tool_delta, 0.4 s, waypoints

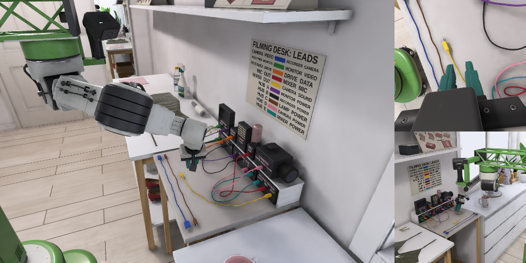R -29 582 785, -8 91 41, 98 0 19, 20. Base. Camera 1492, 0 48 88, 100 1 0

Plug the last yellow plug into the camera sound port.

R512468583512500473500 B500500500
